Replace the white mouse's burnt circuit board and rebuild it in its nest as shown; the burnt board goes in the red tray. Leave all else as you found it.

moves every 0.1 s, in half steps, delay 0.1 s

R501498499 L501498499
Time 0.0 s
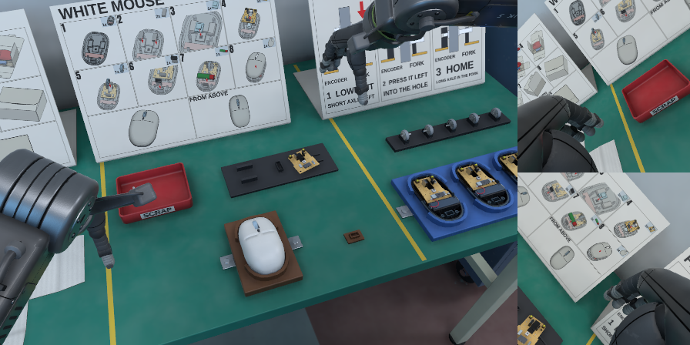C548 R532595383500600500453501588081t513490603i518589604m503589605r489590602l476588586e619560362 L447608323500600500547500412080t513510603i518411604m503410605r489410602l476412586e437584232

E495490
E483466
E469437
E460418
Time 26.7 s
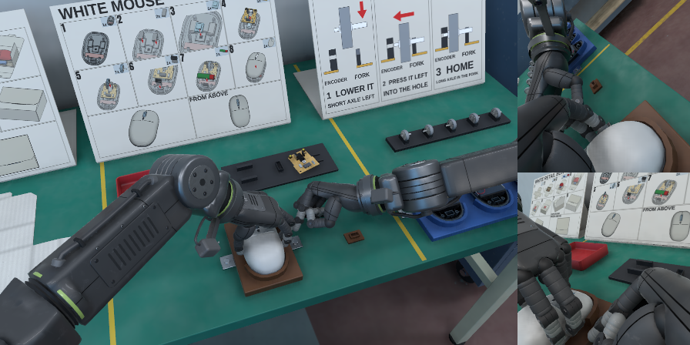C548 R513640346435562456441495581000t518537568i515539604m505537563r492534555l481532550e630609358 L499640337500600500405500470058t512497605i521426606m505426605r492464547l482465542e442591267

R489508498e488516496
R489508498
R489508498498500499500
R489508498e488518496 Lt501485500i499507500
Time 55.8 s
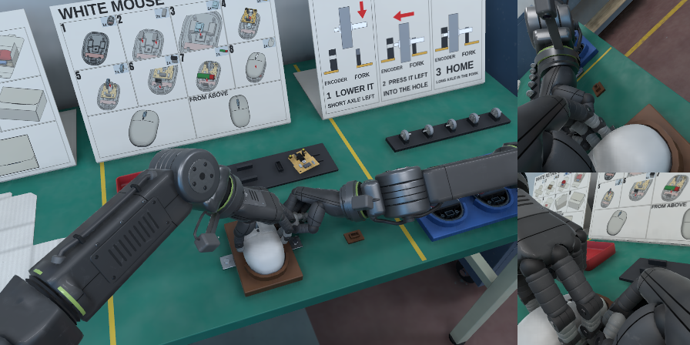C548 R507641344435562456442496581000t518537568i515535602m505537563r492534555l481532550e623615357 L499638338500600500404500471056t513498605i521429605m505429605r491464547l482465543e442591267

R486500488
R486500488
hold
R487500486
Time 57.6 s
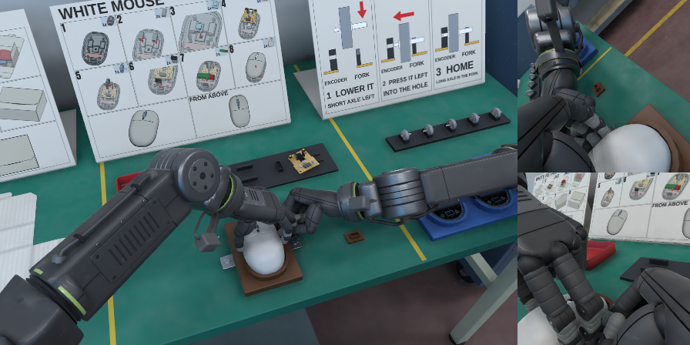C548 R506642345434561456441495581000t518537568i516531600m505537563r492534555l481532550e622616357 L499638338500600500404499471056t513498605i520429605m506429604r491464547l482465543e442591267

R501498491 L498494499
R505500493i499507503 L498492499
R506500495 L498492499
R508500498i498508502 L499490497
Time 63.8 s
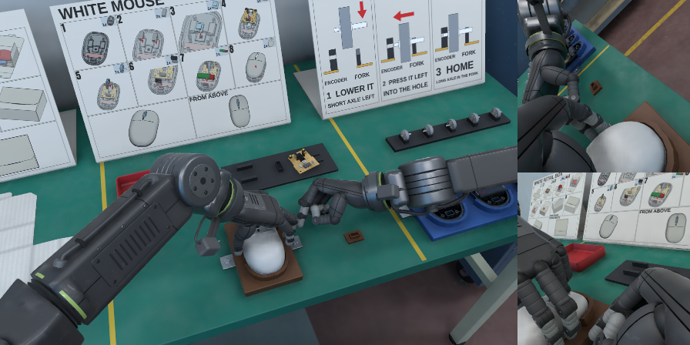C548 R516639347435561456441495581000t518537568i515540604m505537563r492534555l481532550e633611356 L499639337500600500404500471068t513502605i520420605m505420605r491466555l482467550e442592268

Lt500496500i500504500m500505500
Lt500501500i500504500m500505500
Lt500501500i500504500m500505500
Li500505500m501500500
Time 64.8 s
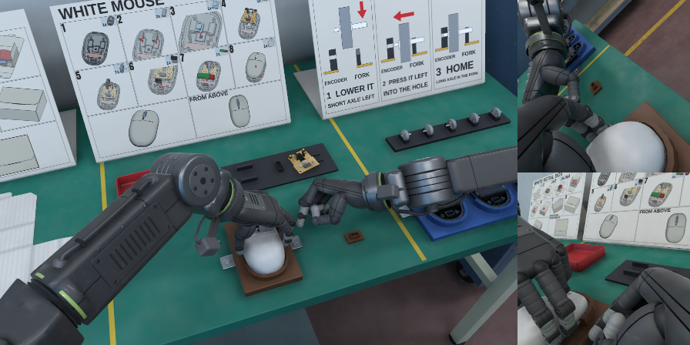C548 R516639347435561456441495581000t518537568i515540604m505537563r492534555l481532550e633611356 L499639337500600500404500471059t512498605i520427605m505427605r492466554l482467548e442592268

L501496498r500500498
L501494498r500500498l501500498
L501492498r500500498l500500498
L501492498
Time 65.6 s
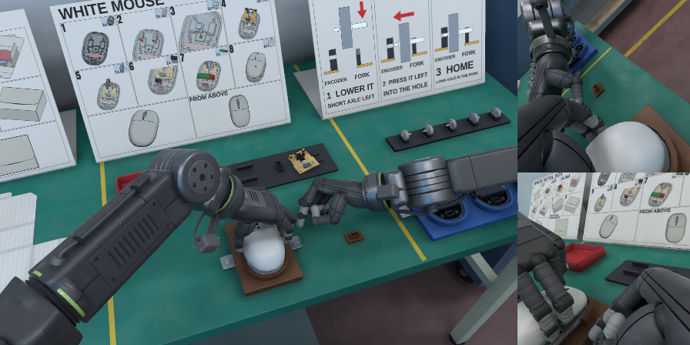C548 R516639347435561456441495581000t518537568i515540604m505537563r492534555l481532550e633611356 L499637337500600500404500471059t512499605i519427605m505427605r492467549l482467544e442591268

L499486497
L499484497
L501484498
L501484498i500505500r500499499l500499499
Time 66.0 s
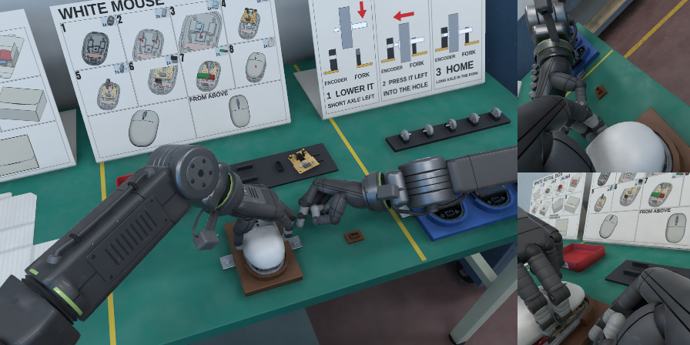C548 R516639347435561456441495581000t518537568i515540604m505537563r492534555l481532550e633611356 L499635337500600500404499471059t512499605i519427605m505427605r492466548l482466544e442590267

L501484498
L501488498
hold
Lr499499499
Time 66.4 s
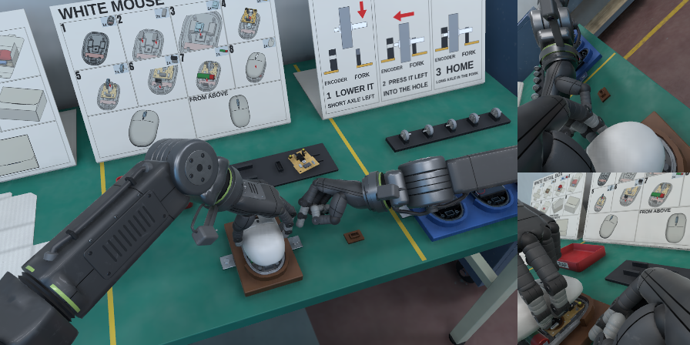C548 R516639347435561456441495581000t518537568i515540604m505537563r492534555l481532550e633611356 L499633337500600500404500471059t512499605i520427605m505427605r492465548l482465543e442589267

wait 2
L483488493
L460480487
L439482482
L427492479
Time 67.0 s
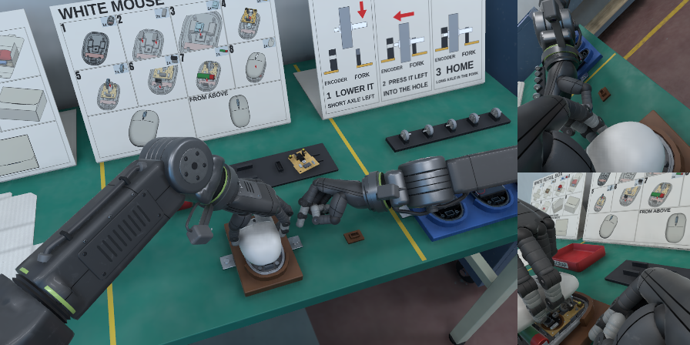C548 R516639347435561456441495581000t518537568i515540604m505537563r492534555l481532550e633611356 L497631336499600500404499471059t512499605i520427605m505427605r491464547l482465543e441589266

L422500475e488498458
L421504474
L422502475
L425504475
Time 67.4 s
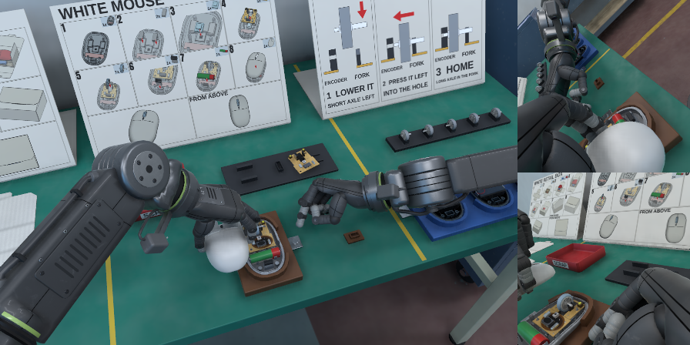C548 R516638347435561456441495581000t518537568i515540604m505537563r492534555l481532550e633610356 L484631333500600500404500471059t512499605i520427605m505427605r491464547l482465543e439589258

L438510481
L453522484
L462530488
L469534488
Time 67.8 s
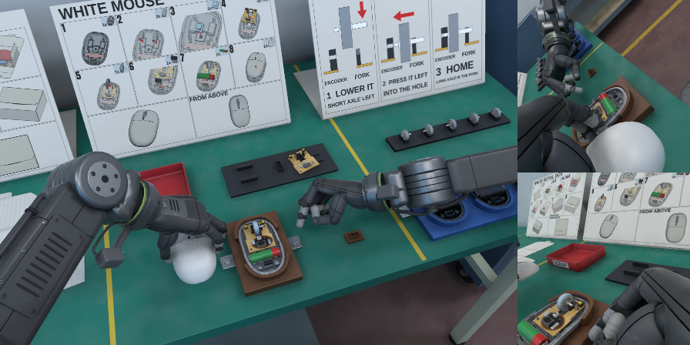C548 R516639347435561456441495581000t518537568i515540604m505537563r492534555l481532550e633610356 L472633329500600500404500471059t512499605i520427605m505427605r491464547l482465543e438589252

L477534491
L488534492
L498536496e501506503
L501534498
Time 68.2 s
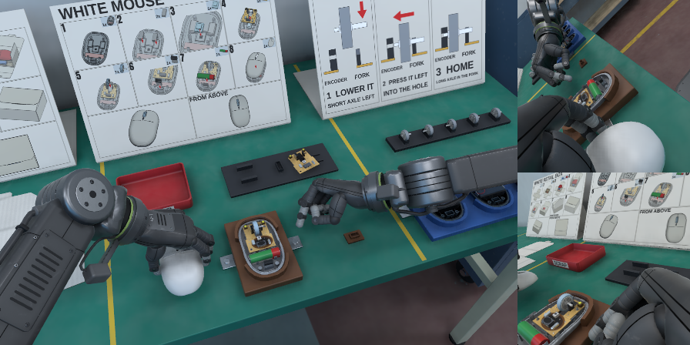C548 R515639347435561456441495581000t518537568i515540604m505537563r492534555l481532550e633610356 L468639328500600500404500471059t512499605i520427605m505427605r491464547l482465543e438591250

L503524499
L500510500500500500500
hold
L501498498
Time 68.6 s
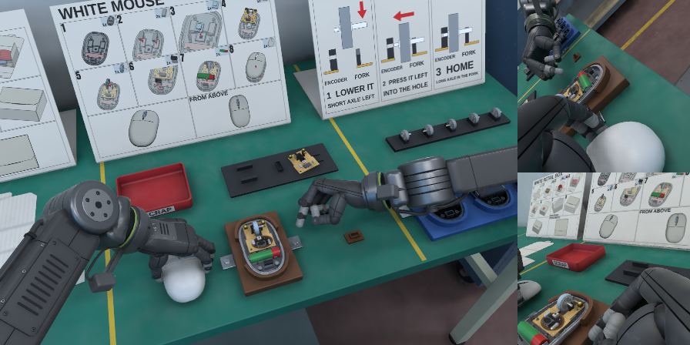C548 R515639347435561456441495581000t518537568i515540604m505537563r492534555l481532550e633610356 L468644328500600500404500471059t512499605i520427605m505427605r491464547l482465543e438592251

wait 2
L501500498
L501502498
L501504498t501490501
L503504499
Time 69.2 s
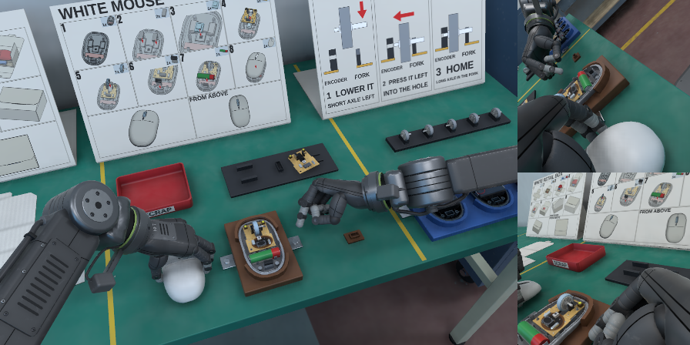C548 R516639347435561456441495581000t518537568i515540604m505537563r492534555l481532550e633610356 L468644328500600500404500471059t512499605i520427605m505427605r491464547l482465543e438592251

L503504499
L503506499
L501506498
L502506497
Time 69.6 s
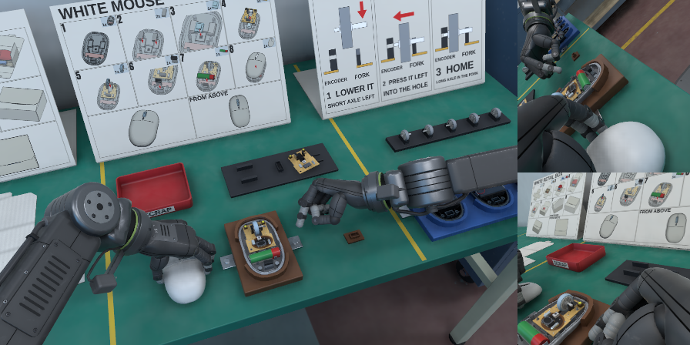C548 R516639347435561456441495581000t518537568i515540604m505537563r492534555l481532550e633610356 L468645328500600500404500471059t513499605i520427605m505427605r491464547l482465543e438593251

L502504497
L502506497
L501506498
L501506498
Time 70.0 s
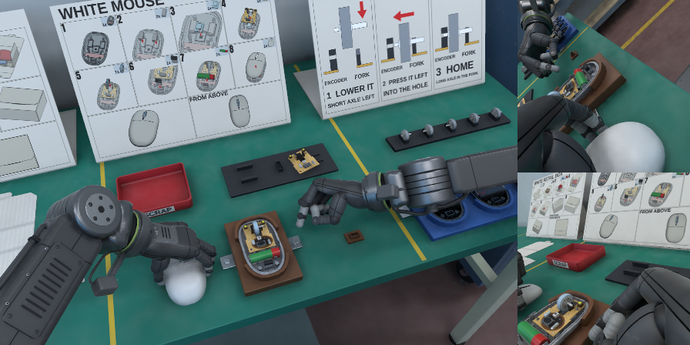C548 R516639347435561456441495581000t518537568i515540604m505537563r492534555l481532550e633610356 L468646328500600500404500471059t513499605i520427605m505427605r491464547l482465543e438593251

L501498498
hold
hold
hold
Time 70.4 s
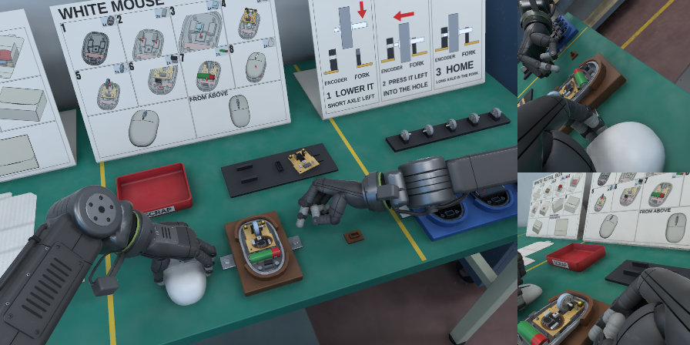C548 R516639347435561456441495581000t518537568i515540604m505537563r492534555l481532550e633610356 L468646328500600500404500471059t513499605i520427605m505427605r491464547l482465543e438593251

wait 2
Lt500495500i500502500m500502500
Lt501500500i500501500m500501500
Lt500501500i500499500m500499500
Lt500501500i500498500m500498500
Lt500502500i500497500m500497500
Lt500503500i500497500m500497500
Lt500505500i500491500m500491500r500501503l500500502
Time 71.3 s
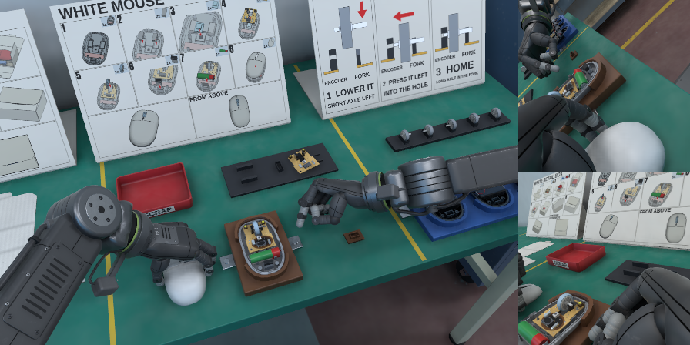C548 R516639347435561456441495581000t518537568i515540604m505537563r492534555l481532550e633610356 L468646328500600500404500471063t513501605i520425605m505425605r491464547l482465543e438593251

Ll500501503
Lt500501500i500495500r500501506l501502505
Lt500499500l500501502
Ll500500501
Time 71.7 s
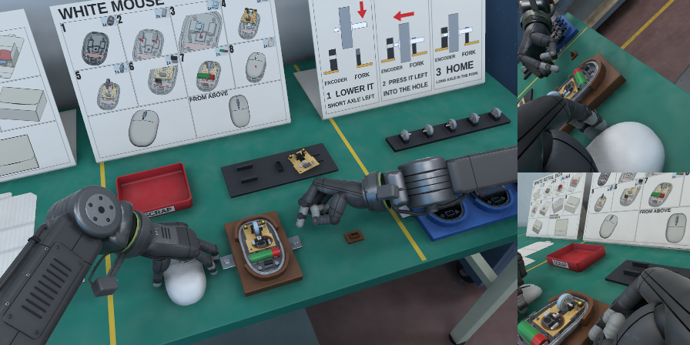C548 R516639347435561456441495581000t518537568i515540604m505537563r492534555l481532550e633610356 L468646328500600500404500471077t513506605i520416605m505417605r491465551l482466546e438593251

Lr500500502l500500501
hold
hold
L501482498r500500501l500500501
L501466498l500500501
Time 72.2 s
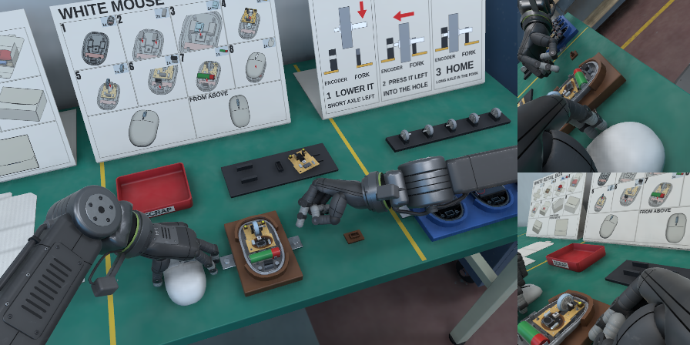C548 R516639347435561456441495581000t518537568i515540604m505537563r492534555l481532550e633610356 L468646328500600500404500471076t513505605i520416605m505416605r491466554l482467548e438593251

L499452497l500500501
L503448499500498500500r500501501l501500501
L511448505500486500500
L521452512500474500500
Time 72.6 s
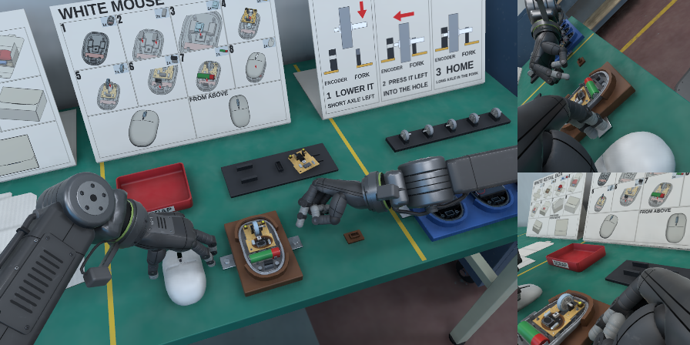C548 R516639347435561456441495581000t518537568i515540604m505537563r492534555l481532550e633610356 L468638328500600500405500470076t513505605i520416605m505416605r491466556l482467549e437591250

L526452518500464500500l500500501
L529456518500460500500
L527466517501460498500
L527480517501462498500
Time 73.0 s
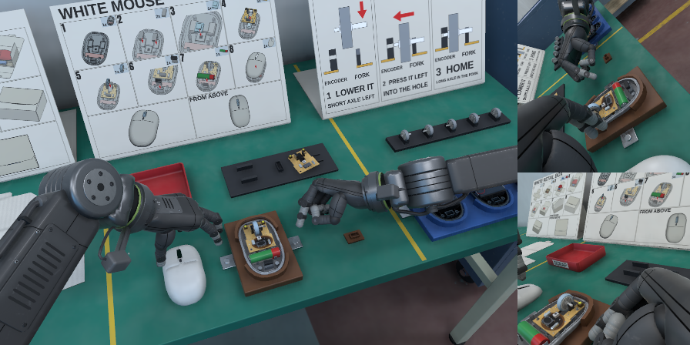C548 R516639347435561456441495581000t518537568i515540604m505537563r492534555l481532550e633610356 L472630331499600499413499451076t513505605i520416605m505416605r491467556l482467550e437588249

L526488515501464498500
L529492515500464500500e499486502
L527492514502464501500
L527492514502464501500
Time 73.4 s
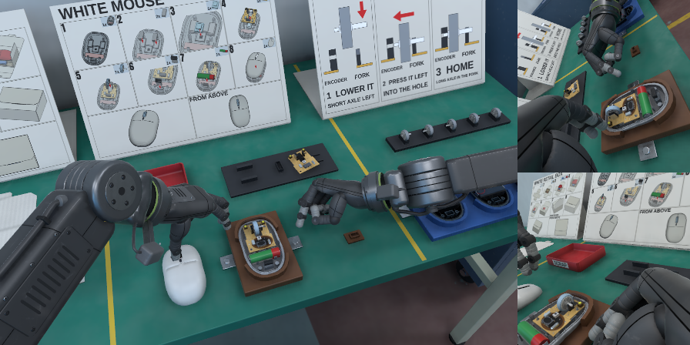C548 R515639347435561456441495581000t518537568i515540604m505537563r492534555l481532550e633610356 L476628334500600499426499433076t513505605i520416605m505416605r491467556l482467550e437587249

L527492514500464500500
L529492515501464498500
L529494515501464498500
L527494514500466500500
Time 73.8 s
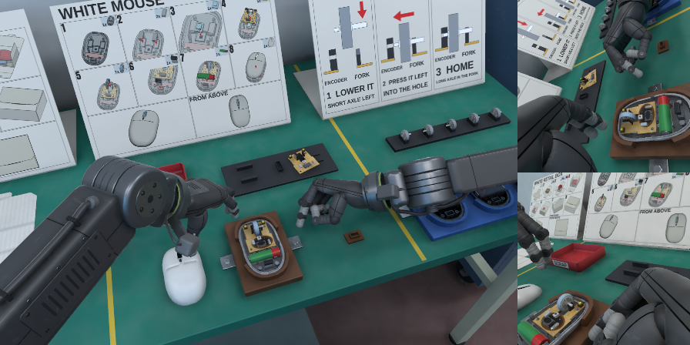C548 R516639347435561456441495581000t518537568i515540604m505537563r492534555l481532550e633611356 L481627336500600499442500419076t513505605i520416605m505416605r491467556l482467550e437585250

L520494509500476500500
hold
hold
hold
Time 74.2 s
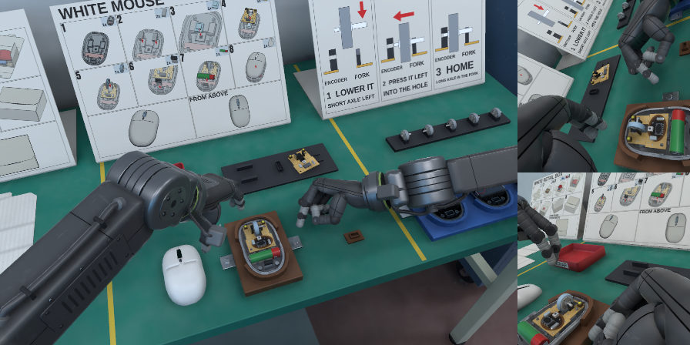C548 R516639347435561456441495581000t518537568i515540604m505537563r492534555l481532550e633611356 L484627338500600499453499412076t513505605i520416605m505416605r491467556l482467550e437584252

hold
Lm500501500
Lt500501500i498499500m499513498
Lt500503499i496497499m498531488
Lt500505499i494496499m499541470
Li495496499m501530464
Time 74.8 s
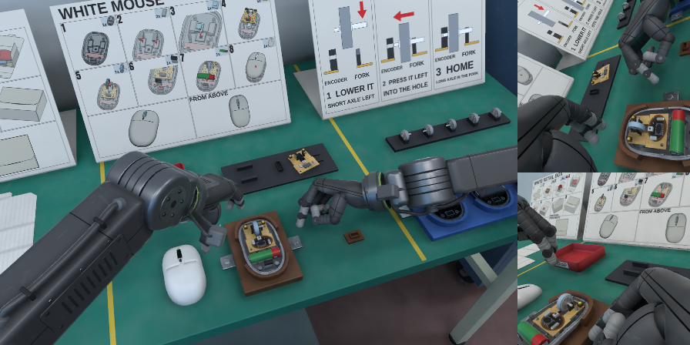C548 R516639347435561456441495581000t518537568i515540604m505537563r492534555l481532550e633611356 L484627338500600499453500412070t513506604i518415605m504432602r491467556l482467550e437584252

Lm501515475
Lm501504490
Lm500502494
hold
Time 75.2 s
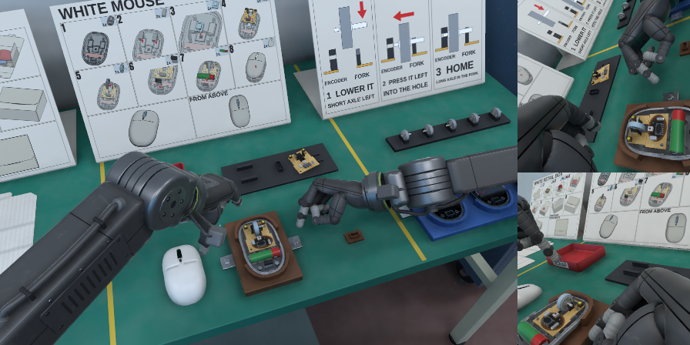C548 R516639347435561456441495581000t518537568i515540604m505537563r492534555l481532550e633611356 L484627338500600499453500412060t513510603i513412604m505463567r491467556l482467550e437584252

Lm500500497
hold
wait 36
L508502503502486501500t500494501i500502501
L514504507502472501500t500489501i500508501
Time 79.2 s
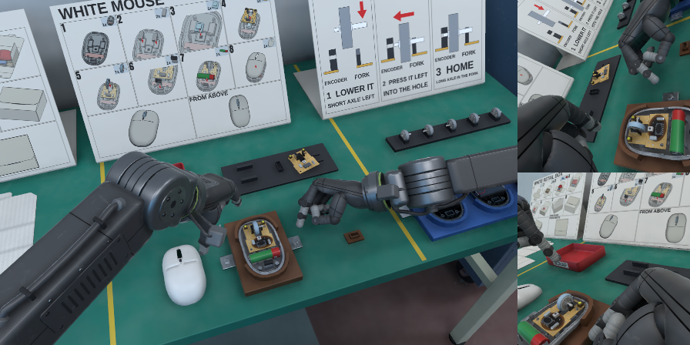C548 R516639347435561456441495581000t518537568i515540604m505537563r492534555l481532550e633611356 L484627338500600499453500412060t513510603i513412604m505463563r491467556l482467550e437584252

L521506512502462501500t500485501i500512501
L524506511500460500500t500488500i500512500
L522506510500460500500t500489500i500511500
L522506510500460500500t500488500i500511500
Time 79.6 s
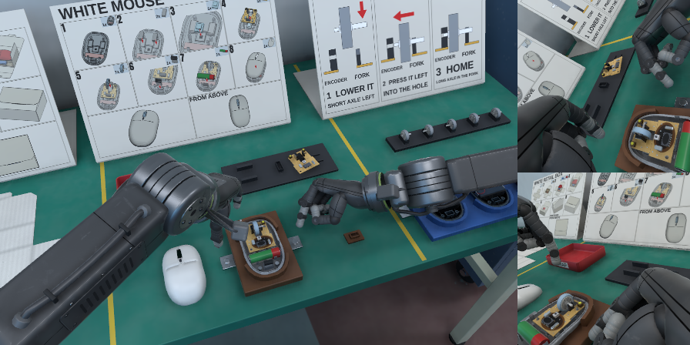C548 R516639347435561456441495581000t518537568i515540604m505537563r492534555l481532550e633611356 L486628340500600500470500405039t513496605i513425606m505463563r491467556l482467550e438584255

L522506510502460501500t500494500i500510500
L522506510502460501500t500497500i500505500e510498538
L522506510502460501500t500498500i500503500
L524506511501460498500t500501500
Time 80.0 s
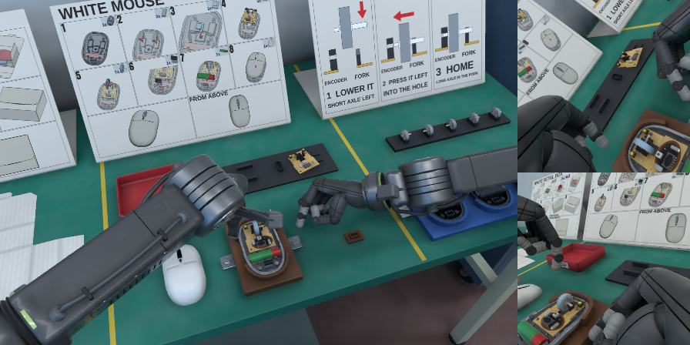C548 R516639347435561456441495581000t518537568i515540604m505537563r492534555l481532550e633611356 L490629342500600500493500400023t513486605i513437606m505463563r491467556l482467550e439585261

L524506511501460498500t500496499i500507499m500500499r500500499l500500499e518494549
L522508510500460500500t500498500i500501500l500501500e520484552
L519512508500468500500l501500500
L515518506500478500500m500500501l500500501e515488535
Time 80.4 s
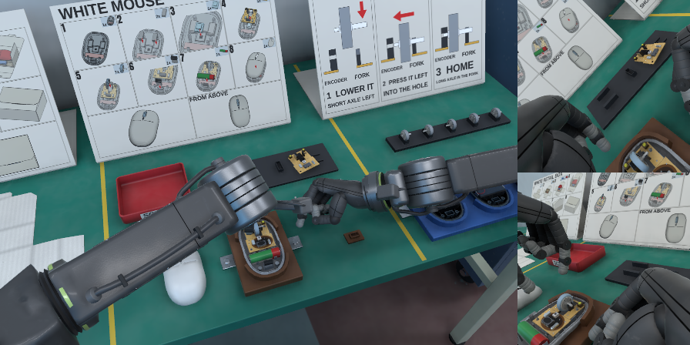C548 R516639347435561456441495581000t518537568i515540604m505537563r492534555l481532550e633610356 L493630344501600500517500401019t513484604i513441605m505463562r491467555l482467550e442583268

L512522504500486500500i499499500
Re497498501 L511522502502490501500e511490522
L507516500500492500500
hold
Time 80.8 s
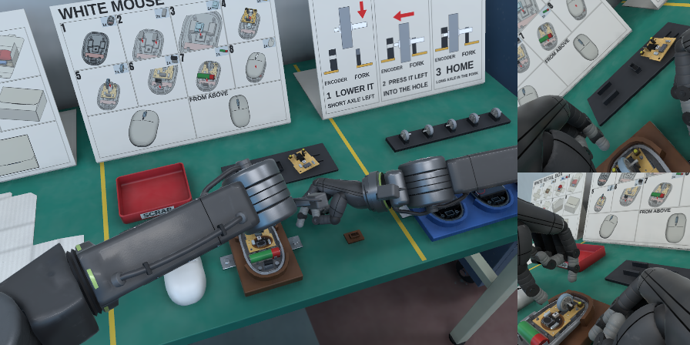C548 R516639347435561456441495581000t518537568i515540604m505537563r492534555l481532550e633610356 L496634345500600500528500404020t513484605i513438606m505464563r491467555l482467551e444582273

hold
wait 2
L501502498
Re499502502 L501506498e502490504
L501508498
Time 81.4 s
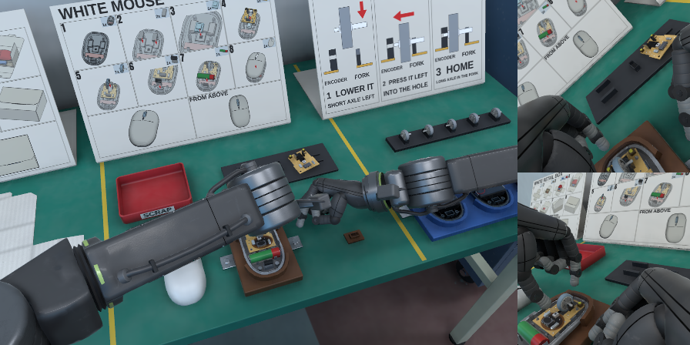C548 R516639347435561456441495581000t518537568i515540604m505537563r492534555l481532550e633610356 L496635345501600500530500405020t513484605i512438606m505464563r491467555l482467551e445581274

L501508498e504482505
L501506498
L501506498e504482505
L501506498
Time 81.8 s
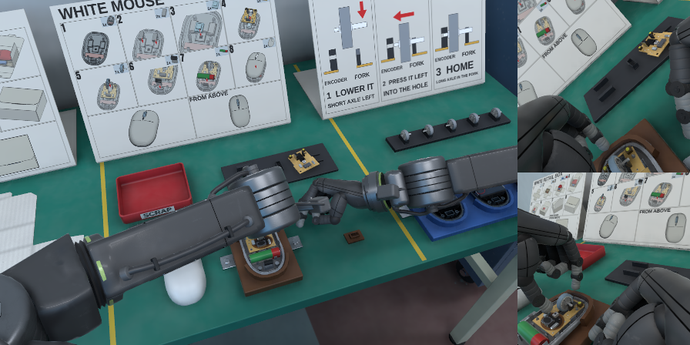C548 R516639347435561456441495581000t518537568i515540604m505537563r492534555l481532550e633611356 L496637346501600500530500405020t513484605i512438606m505464563r491467555l482467551e445579275

L499506497e504484505
L499506497
hold
hold
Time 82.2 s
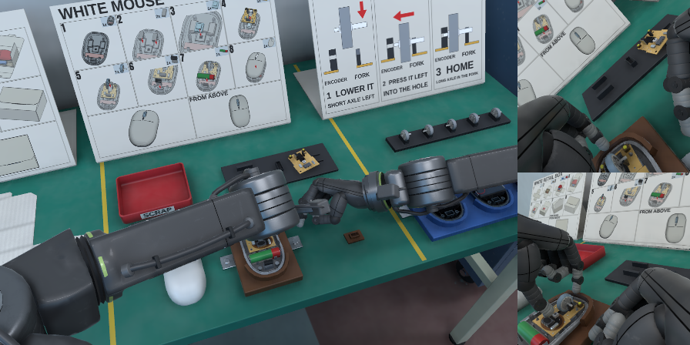C548 R516638347435561456441495581000t518537568i515540604m505537563r492534555l481532550e633610356 L496638345500600500530500405020t513484605i512438606m505464563r491467555l482467551e445577276

hold
hold
Lt500494500i500506500
hold
Li500506500
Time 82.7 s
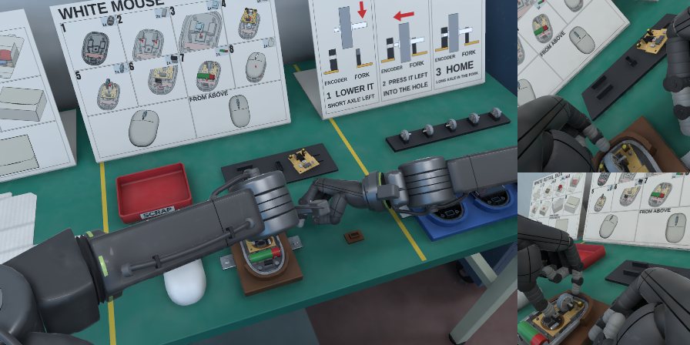C548 R516639347435561456441495581000t518537568i515540604m505537563r492534555l481532550e633610356 L496638345501600500530500405016t513481605i512441606m505464563r491467555l482467551e445577276

Lt499495500i500506500
Lt500496500i501506500
Lt500495500i500502500
Lt500496499i501506498m500500499l500500499
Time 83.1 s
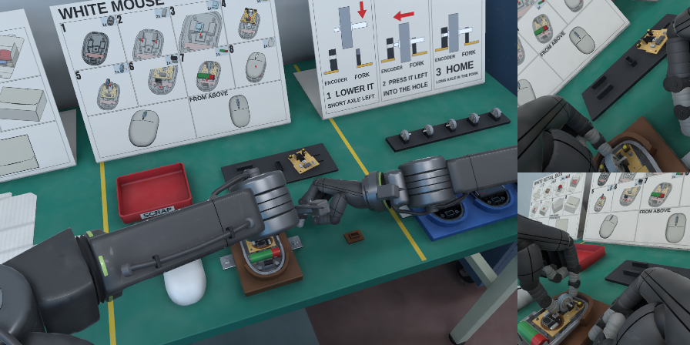C548 R516639347435561456441495581000t518537568i515540604m505537563r492534555l481532550e633610356 L496638346501600500530500405009t513477605i513446606m505463563r491467555l482467551e445577276

Lt501491497i502511496m500500498r500499499l500500498
Lt501487496i502516495m500500497r500500497l501500498
Lt501488496i502514496m500500497l501499498
Lt500493498i501508498m500500497r500500498l501500498
